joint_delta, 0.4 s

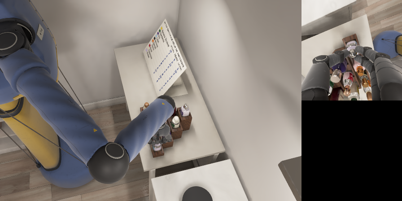R joints 91 65 -121 114 -62 -11 -20, 587 -449 115, -1 0 -100, -92 40 1, 15, tips 0 -19 175, 15 19 177, -15 18 177. Torso joints 887. Base. Camera 383 -1058 1456, 14 54 -83, 97 -25 1

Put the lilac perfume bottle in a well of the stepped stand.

R493497500496506497498486t500510496i500492497m500494498 B500500500
